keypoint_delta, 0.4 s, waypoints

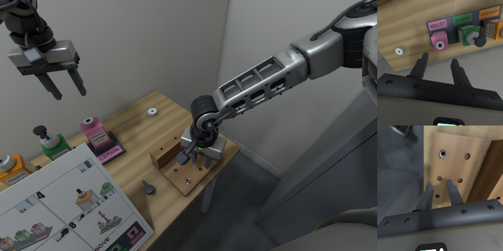R 38 469 264, 0 100 0, -91 0 41, 32. L -313 282 364, 0 100 0, -96 0 -28, 50. Base. Head -17 49. Camera 534, 0 75 66, 100 0 0

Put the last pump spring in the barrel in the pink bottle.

R501512502501499501501499501 L500500500500500500500500500 B500500500
